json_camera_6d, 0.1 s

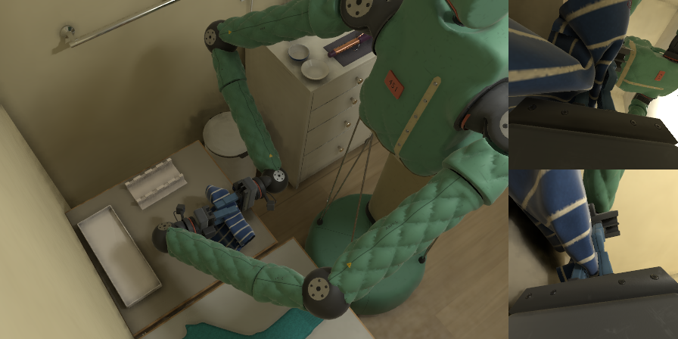R -107 114 1496, -82 39 -41, 12 -59 -80, 16. L -65 126 1492, 87 -32 37, 13 -59 -80, 14. Base. Camera 2224, 0 -53 -85
{"right": {"position": [-0.107, 0.114, 1.496], "rotation": [0.554, 0.708, -0.437, 0.119, -0.587, -0.801], "gripper": 0.016}, "left": {"position": [-0.065, 0.126, 1.492], "rotation": [-0.472, -0.745, 0.471, 0.128, -0.586, -0.800], "gripper": 0.014}, "base": [0.000, 0.000, 0.000]}

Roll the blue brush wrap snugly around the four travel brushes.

{"right": {"position": [-0.107, 0.114, 1.497], "rotation": [0.554, 0.710, -0.435, 0.120, -0.585, -0.802], "gripper": 0.013}, "left": {"position": [-0.065, 0.127, 1.492], "rotation": [-0.472, -0.749, 0.464, 0.129, -0.580, -0.805], "gripper": 0.029}, "base": [0.000, 0.000, 0.000]}
